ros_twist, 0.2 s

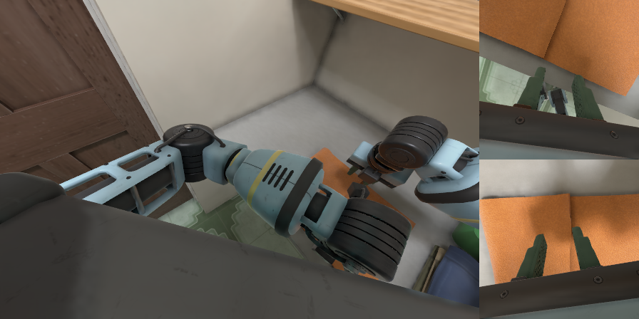R 500 -258 878, 26 -15 -96, -50 -86 0, 36. L 306 -147 880, 21 -12 -97, -50 -86 0, 38. Base. Head 14 55. Camera 181 18 1308, 56 14 -82, 24 -97 0

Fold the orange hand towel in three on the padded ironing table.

right_twist: {linear: {x: 0.000, y: 0.000, z: 0.000}, angular: {x: 0.00, y: 0.00, z: 0.00}}
right_gripper: {position: 0.036}
left_twist: {linear: {x: 0.000, y: 0.000, z: 0.000}, angular: {x: 0.00, y: 0.00, z: 0.00}}
left_gripper: {position: 0.038}
cmd_vel: {linear: {x: -0.049, y: -0.115}, angular: {z: -0.47}}
head: {pan: 0.00, tilt: 0.00}
